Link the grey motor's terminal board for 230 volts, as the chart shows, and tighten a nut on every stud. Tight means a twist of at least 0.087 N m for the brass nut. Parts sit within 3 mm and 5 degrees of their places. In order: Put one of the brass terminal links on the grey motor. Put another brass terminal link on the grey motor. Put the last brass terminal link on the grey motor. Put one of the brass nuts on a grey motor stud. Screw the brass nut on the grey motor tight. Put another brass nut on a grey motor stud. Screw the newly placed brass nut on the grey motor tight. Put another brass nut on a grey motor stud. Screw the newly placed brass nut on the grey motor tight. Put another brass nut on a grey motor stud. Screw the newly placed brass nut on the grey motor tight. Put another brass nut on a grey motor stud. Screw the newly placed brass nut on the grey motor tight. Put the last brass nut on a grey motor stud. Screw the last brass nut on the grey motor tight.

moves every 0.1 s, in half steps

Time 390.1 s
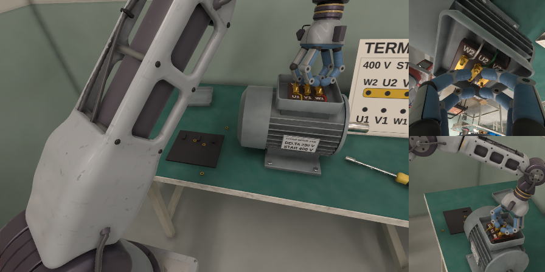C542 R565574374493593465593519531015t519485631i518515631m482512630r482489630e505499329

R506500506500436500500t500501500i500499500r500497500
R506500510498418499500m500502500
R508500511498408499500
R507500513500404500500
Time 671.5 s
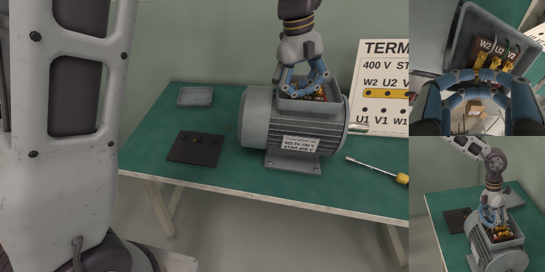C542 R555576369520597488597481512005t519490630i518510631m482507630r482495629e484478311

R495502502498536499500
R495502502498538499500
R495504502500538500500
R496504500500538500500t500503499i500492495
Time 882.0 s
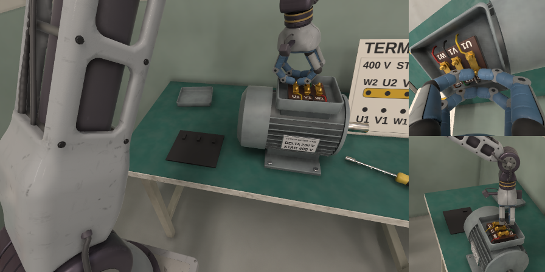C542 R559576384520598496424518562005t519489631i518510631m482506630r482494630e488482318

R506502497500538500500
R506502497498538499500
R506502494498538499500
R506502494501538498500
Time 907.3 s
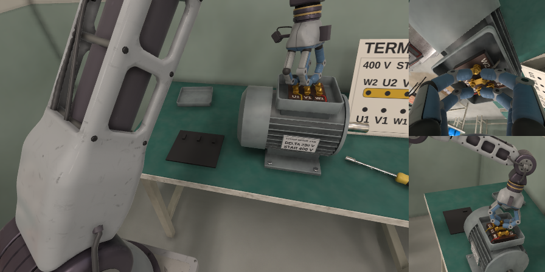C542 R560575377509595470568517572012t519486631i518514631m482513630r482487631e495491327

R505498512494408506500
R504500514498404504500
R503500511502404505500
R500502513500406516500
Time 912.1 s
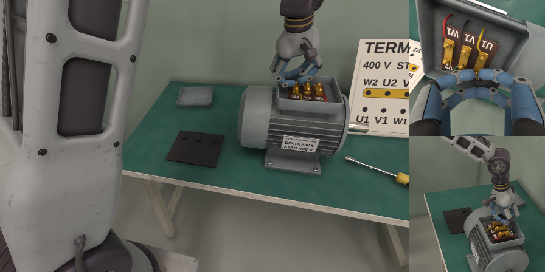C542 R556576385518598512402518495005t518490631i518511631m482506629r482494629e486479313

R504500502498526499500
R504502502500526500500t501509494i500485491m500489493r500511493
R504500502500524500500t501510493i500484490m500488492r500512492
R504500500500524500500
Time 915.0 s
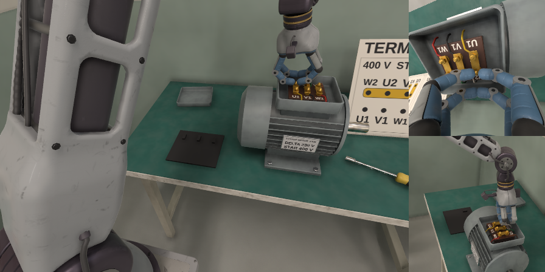C542 R558576384521598500412519544004t519490631i518510631m482506629r482494629e487482317

R505500498500526500500
R505500498500526500500
R504500497500526500500
R504500497500526500500
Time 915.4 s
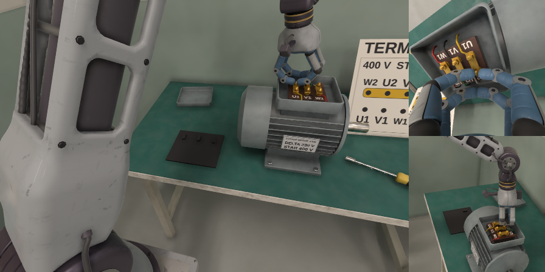C542 R559576384520598497422518560004t519490631i518510631m482506629r482494629e488483319

R504500497500524500500
R504500497500520500500
R503500499501516498500
R503500499501510498500
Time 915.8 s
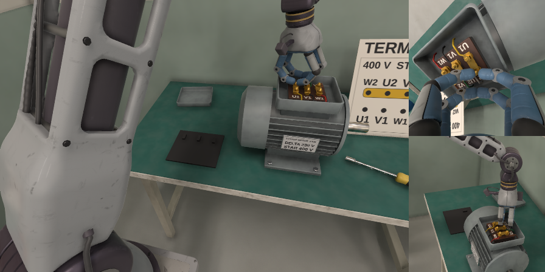C542 R560576383520598494432519571004t519490631i518510631m482506629r482494629e489484320

R503500499500504500500
hold
hold
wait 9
Rt500515487i499478485m500481486r500519486
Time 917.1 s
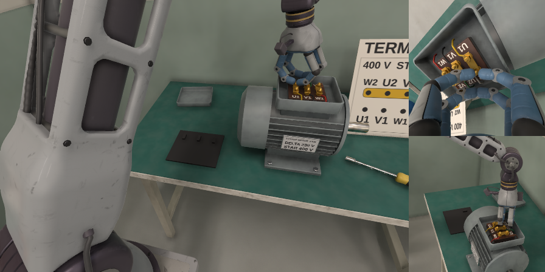C542 R560576383520598493433519572004t519490631i518511631m482506629r482494629e489484320

hold
hold
hold
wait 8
Rt499511492i500484491m500486491r500514491
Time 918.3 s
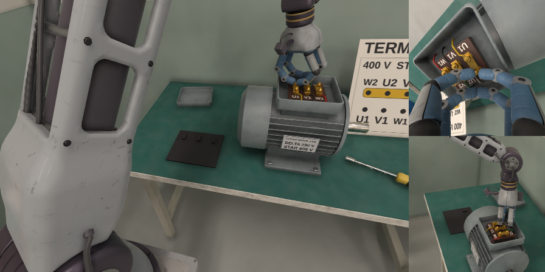C542 R560576383520598493433518572004t519490631i518511631m482506629r482494629e489484320

Rt500503498i500495498m500495498r500505498
Rt500499500i500500501m500500501r500500501
Ri500501500m500501500r500499500
Rt500498500i500501500
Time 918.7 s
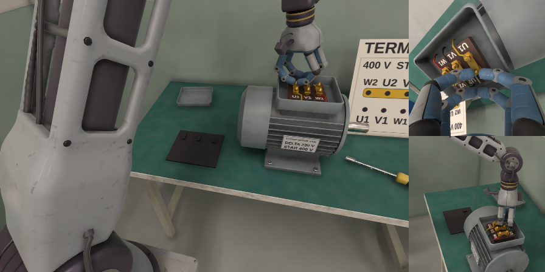C542 R560576383520598493434519573006t519490631i518511631m482507630r482493630e489484320

Rt500498500i500501500m500501499r500499499
Rt500496500i500504500m500503499r500497499
Ri500505500m500504500r500497500
Rm500503500r500497500
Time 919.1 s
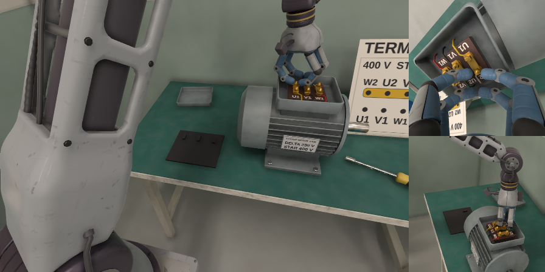C542 R560576383520598493434519572014t519486631i518515631m482510630r482491630e489484320

Ri500500499m500503501r500496501
Rt500501500
R499496502i500497500m500502501
R500494500i500498500
R500490500r500499500
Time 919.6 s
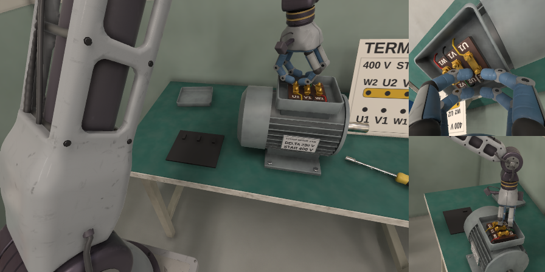C542 R560575383520598493434519572012t519486631i518514631m482513630r482487630e489484320

R500486500
R499482502t499500499
R500480500
R500478500
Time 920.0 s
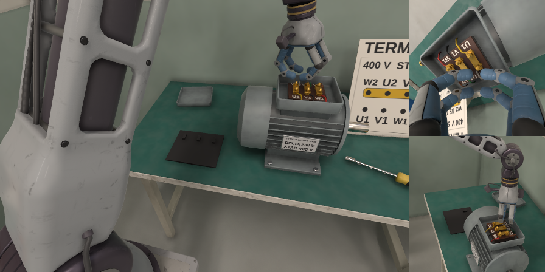C542 R560572383520598493434519572011t518487631i518514631m482513631r482487630e489483319

R500478500
R500486500
hold
hold
Rm500501500
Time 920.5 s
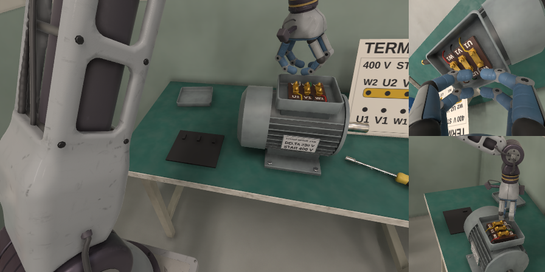C542 R560569383520598493434519572011t518486630i518514631m482513631r482487630e488482318

R500500500500498500500t500496500i500504500m500504500r500496500
R501496498501494503500t500493500i500507500m500508500r500492500
R501492498501490503500t500490500i500510500m500510500r500490500
R502488496500488504500t500489501i500511500m500512500r500489500
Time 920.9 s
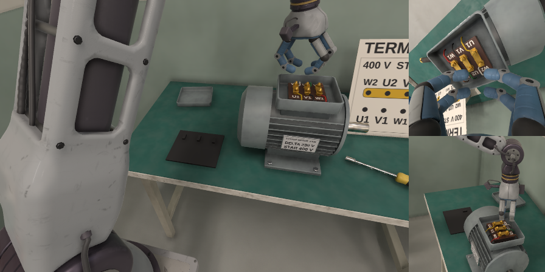C542 R560568383519598495430517569027t518478630i518521631m482521631r482479630e488482318

R502486496502486505500t500489501i500512500m500512500r500488500
R503484495503484506500t500489504i500512504m500512504r500488504
R503482490502480508500t500489508i500512508m500512508r500488508
R502480488500476509500t500489511i500510511m500510511r500488512
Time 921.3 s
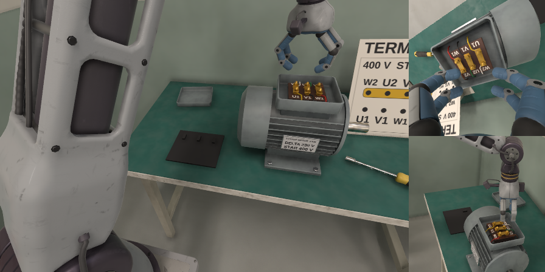C542 R560564382514599498420512559056t518464637i518536637m482536636r482464636e489481316

R503480486500474509500t500489512i500509511m500508511r500489512
R505482482502476510500t501489508i500511508m500511508r500489508
R504486480500476509500t501489504i500512505m500512505r500490504
R504490480500476509500t500489501i500512502m500512502r500490502
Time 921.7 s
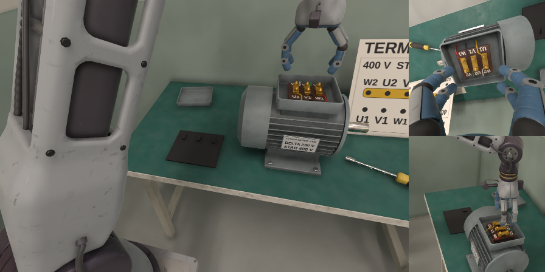C542 R561561378508600500410507543084t519450647i518550647m482550647r482450646e490481313

R504494480500478509500t500489499i500511500m500511500r500489500
R505494482498482508500t500489500i500511500m500511500r500489500
R502496488499484506500t500489500i500512500m500512500r500488500
R503498490499486506500t500490500i500512500m500512500r500488500
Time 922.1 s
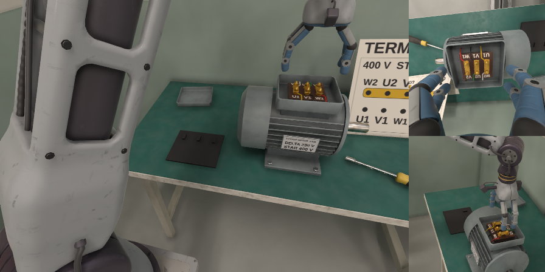C542 R562560374502600500405502530113t519435647i518564647m482564647r482436647e491481312

R503498490498490504500t500490500i500511500m500511500r500489500
R502500492499494502500i500508500m500508500r500492500
Rt500496500
Ri500501500r500499500
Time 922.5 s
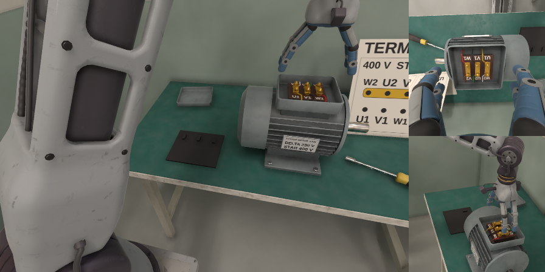C542 R562559373500600500403500526126t519427647i518574647m482574647r482426647e492481311

hold
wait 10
R499494497
R497488494
R497480489
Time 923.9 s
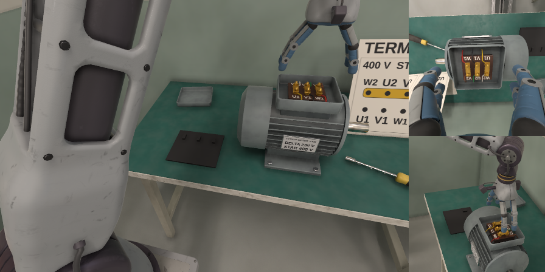C542 R562558372501600500404501526126t519426647i518574647m482574647r482426647e491480311

R497476485
R495468479
R494464474
R492460468
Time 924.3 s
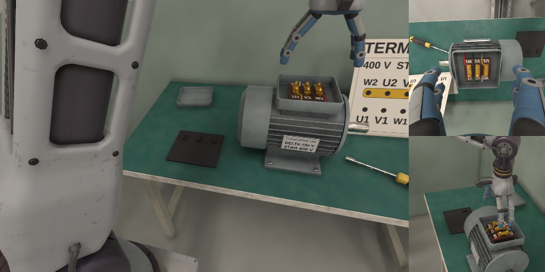C542 R561552368501600500404501526126t519426647i518574647m482574647r482426647e489478307

R489456462
R485456460
R484460457499500502500
R482464457
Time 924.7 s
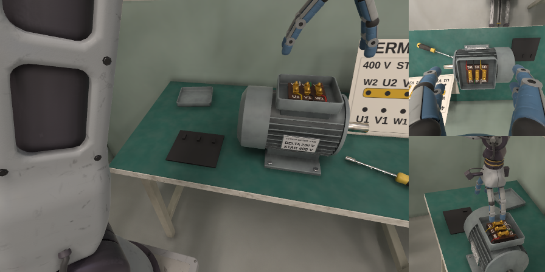C542 R558543360500600500404500526126t519426647i518574647m482574647r482426647e484474301

R480468457
R478466456
R481466456
R482470458
